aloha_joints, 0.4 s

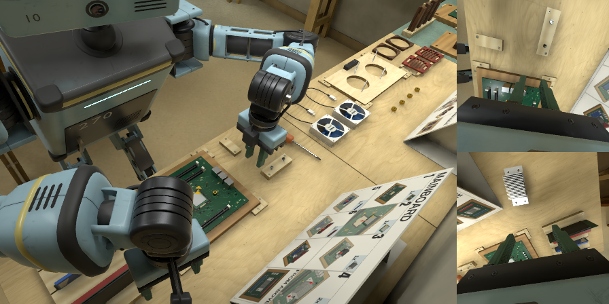R joints 137 24 -89 72 -78 101 -120, 595 -151 167, -1 0 -100, -18 -98 0, 76. L joints 124 45 -78 114 98 -102 -19, 461 193 103, 0 0 -100, 100 1 0, 28. Torso joints 353. Base. Camera 779 -249 721, -45 49 -75, 66 74 8
[2.158, 0.781, -1.357, 1.987, 1.702, -1.778, -0.334, 0.26, 2.385, 0.418, -1.559, 1.254, -1.360, 1.767, -2.099, 0.69, 0.353, 0.000, 0.000, 0.000]

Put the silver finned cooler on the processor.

[2.217, 0.904, -1.391, 1.957, 1.718, -1.781, -0.484, 0.31, 2.370, 0.194, -1.668, 0.786, -1.368, 1.702, -2.316, 0.66, 0.338, 0.000, 0.000, 0.000]
